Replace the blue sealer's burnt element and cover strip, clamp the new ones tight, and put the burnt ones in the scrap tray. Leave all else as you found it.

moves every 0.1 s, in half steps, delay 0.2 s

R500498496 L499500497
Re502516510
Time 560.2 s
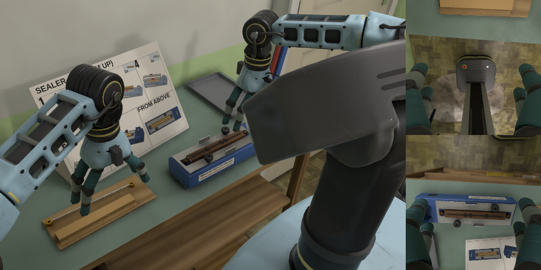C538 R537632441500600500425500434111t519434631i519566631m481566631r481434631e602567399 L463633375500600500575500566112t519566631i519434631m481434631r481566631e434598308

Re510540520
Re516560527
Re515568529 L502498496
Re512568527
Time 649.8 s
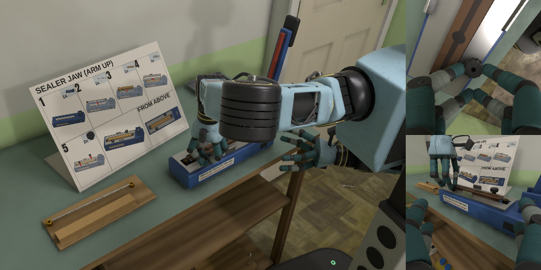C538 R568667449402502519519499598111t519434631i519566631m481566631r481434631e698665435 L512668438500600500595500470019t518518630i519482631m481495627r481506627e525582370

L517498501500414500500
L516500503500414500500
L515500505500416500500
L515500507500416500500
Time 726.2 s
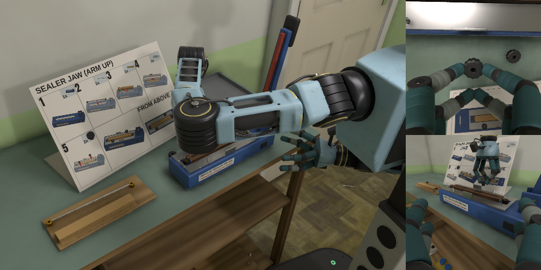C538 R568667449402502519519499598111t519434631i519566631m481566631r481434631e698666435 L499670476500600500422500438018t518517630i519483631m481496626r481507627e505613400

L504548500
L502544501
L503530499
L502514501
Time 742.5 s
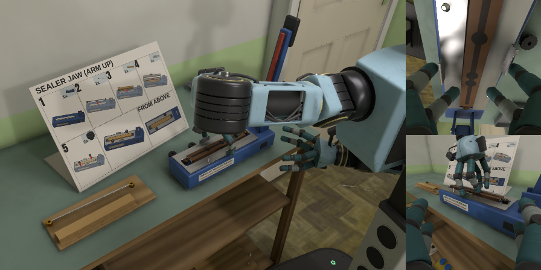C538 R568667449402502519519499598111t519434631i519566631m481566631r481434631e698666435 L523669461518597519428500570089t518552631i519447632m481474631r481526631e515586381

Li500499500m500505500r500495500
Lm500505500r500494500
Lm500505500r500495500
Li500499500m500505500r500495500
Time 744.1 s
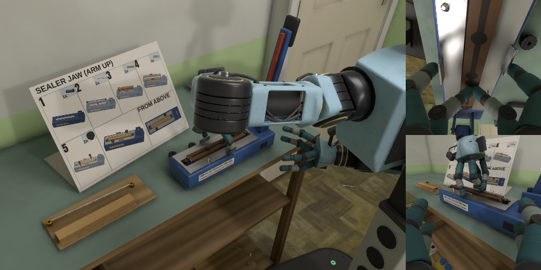C538 R568667449402502519519499598111t519434631i519566631m481566631r481434631e698666435 L523669461518597519428500570084t518549631i519449632m481493631r481505631e515586381

Lt500471498i500539497m500533477r500467477
Lt500469496i500544494m500536473r500464472
Lt500469496i500545493m500536473r500464472
hold
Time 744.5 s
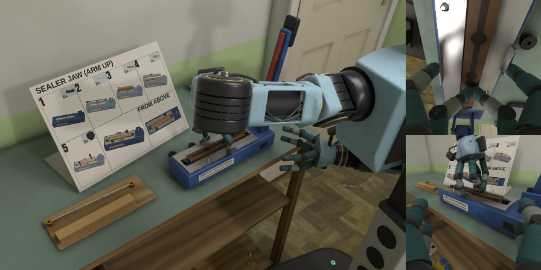C538 R568667450402502519519499598111t519434631i519566631m481566631r481434631e698666435 L523669461518597518429500570080t518547631i519450632m481495631r481504631e514586381

hold
L504496500
L504494500
L504492500
L503490499
L504488500
L504488500
L504486500
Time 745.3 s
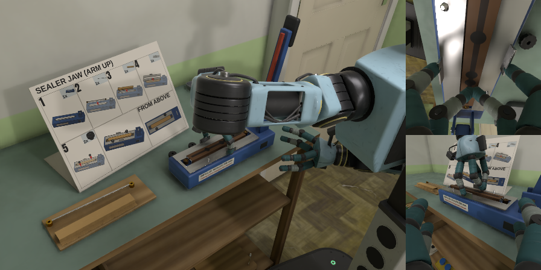C538 R568667449402502519519499598111t519434631i519566631m481566631r481434631e698666435 L523669461518597519429500570080t518546631i519450632m481495631r481504631e515586381

L504484500
L504482500
L504484500
L504484500
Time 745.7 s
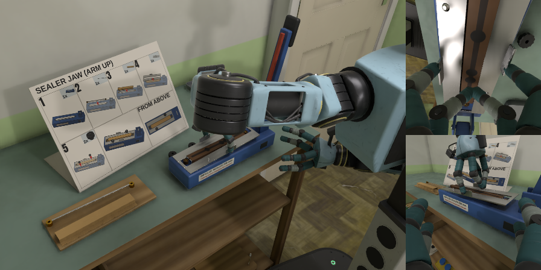C538 R568667449402502519519499598111t519434631i519566631m481566631r481434631e699666435 L523667461518597519429500570080t518546631i519450632m481495631r481504631e515586380

L506484501
L506484501
L506484501
L504484500
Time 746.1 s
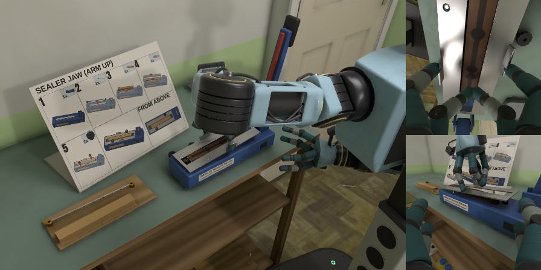C538 R568667449402502519519499598111t519434631i519566631m481566631r481434631e699666435 L523665461518597519429499570080t518546631i519450632m481495631r481504631e516585380

L500486500
L500486500
L500484500
L500482500
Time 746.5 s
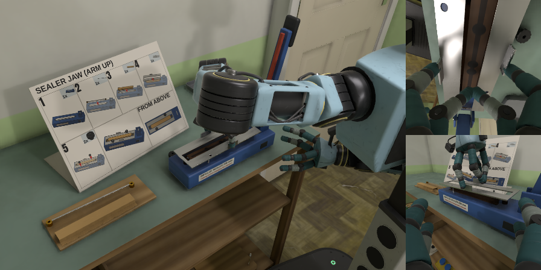C538 R568667449402502519519499598111t519434631i519566631m481566631r481434631e699666435 L524663461518597519428500570080t518546631i519450632m481495631r481504631e516584379

L503486499
L503490499
hold
hold
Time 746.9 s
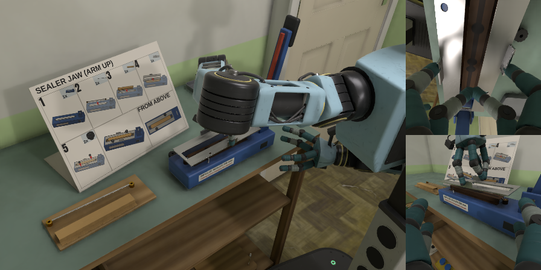C538 R568667449402502519519499598111t519434631i519566631m481566631r481434631e698666435 L523661461518597519428500570080t518546631i519450632m481495631r481504631e517584379

hold
hold
L493494515500496500500
L483490527500492500500
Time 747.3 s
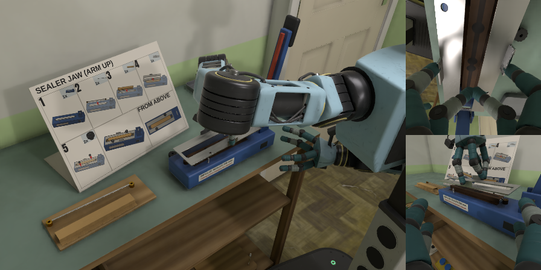C538 R568667449402502519519499598111t519434631i519566631m481566631r481434631e698666435 L524660461518597519428500570080t518546631i519450632m481495631r481504631e517584378

L473486538500488500500
L470484541500486500500
L471486539500486500500
L473488538500484500500
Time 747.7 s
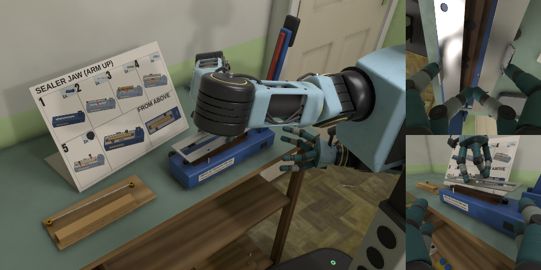C538 R568667449402502519519499598111t519434631i519566631m481566631r481434631e698666435 L521660465517597519426500567080t518546631i519450632m481495631r481504631e515586381

L479492536499482502500
L483494532499478502500
L487496529501474503500
L489496528502472501500
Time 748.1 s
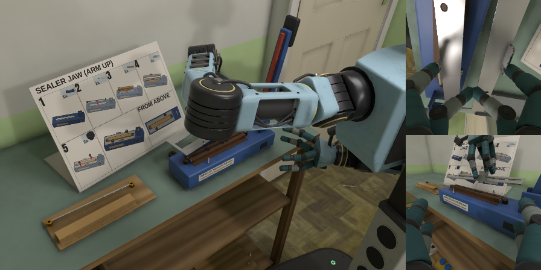C538 R568667449402502519519499598111t519434631i519566631m481566631r481434631e698666435 L516658472516597520420501560080t518546631i519450632m481495631r481504631e511592385

L491496529502470501500
L494494528500470500500
L496496527500468500500
L496494527499468502500
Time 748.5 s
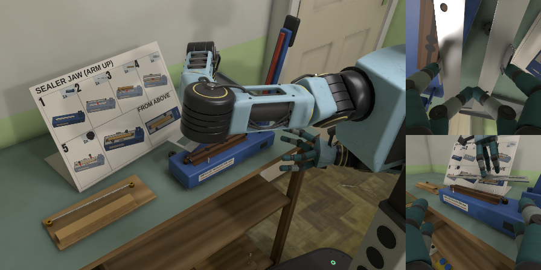C538 R568667449402502519519499598111t519434631i519566631m481566631r481434631e698666435 L513658477512597523412500547080t518546631i519450632m481495631r481504631e509596388

L496496527499468502500
L496496527500468500500
L497496530502468501500i499545492
L499496530502468501500
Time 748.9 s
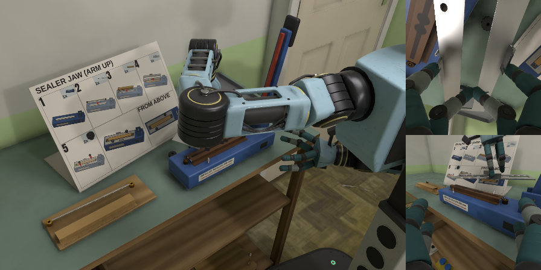C538 R568667450402502519519499598111t519434631i519566631m481566631r481434631e698666435 L512658482508597524404500529080t518546631i519450632m481495631r481504631e507601392

L499496530500466500500
L499496530500466500500
L499496530499466502500
L498498532499466502500
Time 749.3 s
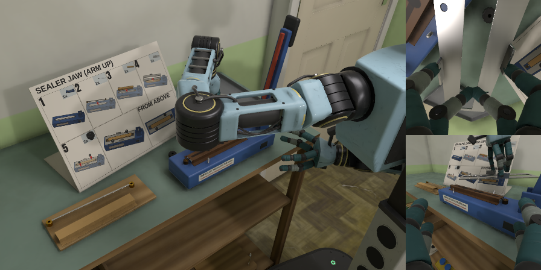C538 R568667450402502519519499598111t519434631i519566631m481566631r481434631e698666435 L511658487503597526401500510080t518546631i519450632m481495631r481504631e505607397

L500498533499466502500
L501500531500466500500
L504500530502468501500
L504500530502468501500
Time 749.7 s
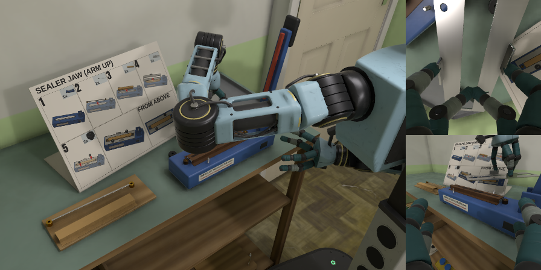C538 R568667450402502519519499598111t519434631i519566631m481566631r481434631e698666435 L510658492498597525401500490080t518546631i519450632m481495631r481504631e505615403

L504500530501468503500
L504502530499466502500
L505504533500466500500
L504504535500466500500
